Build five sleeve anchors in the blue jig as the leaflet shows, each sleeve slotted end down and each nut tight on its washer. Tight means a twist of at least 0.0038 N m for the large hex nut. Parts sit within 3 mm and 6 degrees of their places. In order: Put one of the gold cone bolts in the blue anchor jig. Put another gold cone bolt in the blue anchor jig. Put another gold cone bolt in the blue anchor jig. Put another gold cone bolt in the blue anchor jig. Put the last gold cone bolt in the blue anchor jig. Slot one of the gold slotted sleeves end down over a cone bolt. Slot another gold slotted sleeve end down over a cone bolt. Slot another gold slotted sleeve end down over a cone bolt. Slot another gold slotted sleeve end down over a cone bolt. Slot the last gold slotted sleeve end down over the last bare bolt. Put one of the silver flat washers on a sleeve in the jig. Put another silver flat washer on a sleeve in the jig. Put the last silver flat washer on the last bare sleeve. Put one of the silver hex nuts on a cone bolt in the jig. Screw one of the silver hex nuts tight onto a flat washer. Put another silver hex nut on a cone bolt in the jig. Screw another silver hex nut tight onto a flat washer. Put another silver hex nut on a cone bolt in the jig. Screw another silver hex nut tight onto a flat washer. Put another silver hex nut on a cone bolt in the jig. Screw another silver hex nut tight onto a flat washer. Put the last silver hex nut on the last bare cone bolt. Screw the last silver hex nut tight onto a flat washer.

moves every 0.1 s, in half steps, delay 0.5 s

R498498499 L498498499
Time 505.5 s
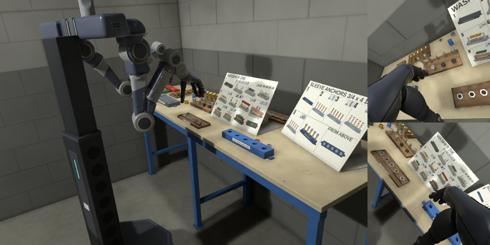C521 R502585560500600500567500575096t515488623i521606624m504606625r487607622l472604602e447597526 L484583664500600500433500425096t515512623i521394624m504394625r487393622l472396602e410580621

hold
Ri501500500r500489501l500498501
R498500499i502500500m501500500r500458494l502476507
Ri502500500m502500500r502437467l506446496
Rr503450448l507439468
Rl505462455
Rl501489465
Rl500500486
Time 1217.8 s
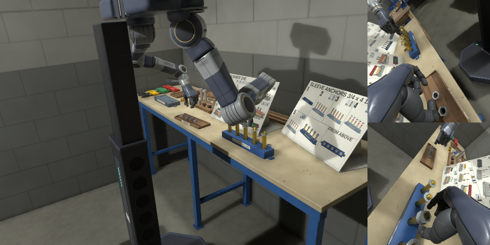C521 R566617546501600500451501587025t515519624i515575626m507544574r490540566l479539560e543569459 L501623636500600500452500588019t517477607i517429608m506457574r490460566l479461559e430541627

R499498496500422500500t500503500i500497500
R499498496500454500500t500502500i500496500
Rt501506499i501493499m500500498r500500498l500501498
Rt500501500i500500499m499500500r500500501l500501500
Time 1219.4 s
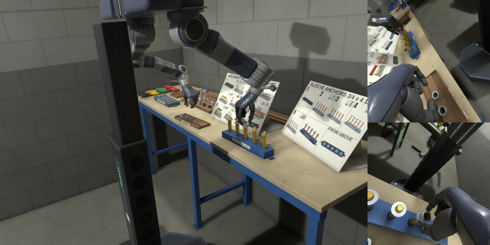C521 R566617546500600500405500468014t515527624i515568625m507543575r490540566l479539560e563548490 L500623636500600500452500588019t517477607i517429608m506457574r490460566l479461559e430541627

Rt501512497i501491497r500500497
R499500496500504500500m500500497r500500497l501500497
R497500497500528500500m500500497r500500497
R497500497500554500500i502491498m500500497r500500497l501501498
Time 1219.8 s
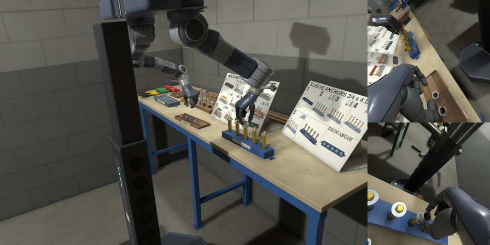C521 R566617546500600500405500468011t515528624i515565626m507544575r490540566l479539560e563548490 L500623636500600500452500588019t517477607i517429608m506457574r490460566l479461559e430541627

R499500496502570500500m500500497r500500497l500500498e494528440
R500500498502578500500m500500497r500500497l500500498
R499502496500582500500
R500502498500584500500m500500497r500501497l500501498
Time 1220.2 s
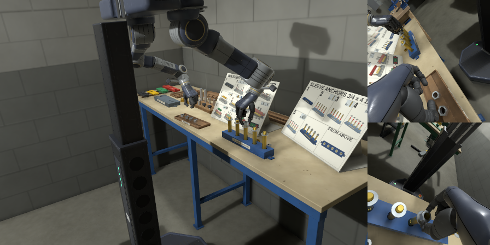C521 R566617546500600500404500472009t515530624i515564625m507544571r490540563l479540557e563549490 L500623636500600500452500588019t517477607i517429608m506457574r490460566l479461559e430541627

R500500498502584500500e452542433
R500500498502582500500m500500497l500501498
R499502496500582500500
R499502496500584500500m500501498r500501499l500501498
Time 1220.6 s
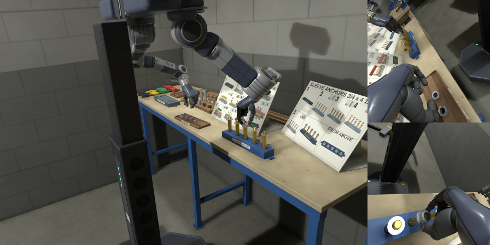C521 R566617546501600500404501526009t515530624i516564625m507544567r490540560l479540554e560555477 L500623636500600500452500588019t517477607i517429608m506457574r490460566l479461559e430541627

R500502498500584500500
R500502498500582498500
R500502498500582498500r499501499
R498502499500584500500e386536529
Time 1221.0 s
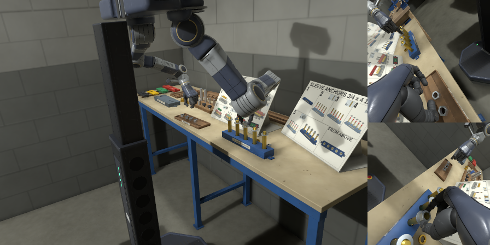C521 R566617546500600500439500579009t515530624i516564625m507544564r490541557l479541552e549565462 L500623636500600500452500588019t517477607i517429608m506457574r490460566l479461559e430541627

R497502497500584500500
R499502496498582499500
R499502496498576499500
R497502497500568500500
